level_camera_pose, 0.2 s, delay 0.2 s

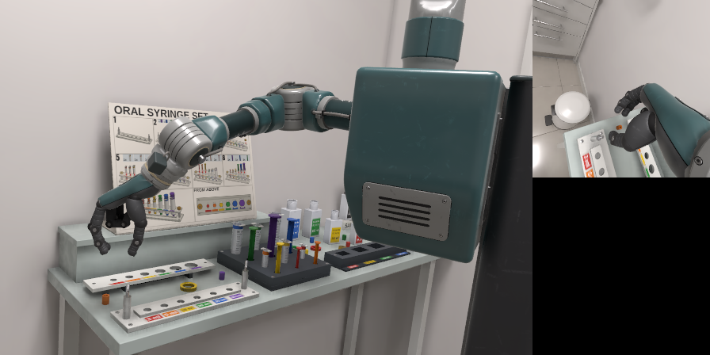R -240 263 766, 0 100 0, -100 0 5, 34, tips 15 21 124, 24 68 125, 6 71 125, -10 40 67, -21 39 60. Base. Camera 411, 1 15 99, 100 -10 0
R440566441500600500400500505034t500500500i500500500m500500500r500500500l500500500 B500500500

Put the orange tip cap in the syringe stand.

R432583458499600500402499478024t500507500i500497500m500494499
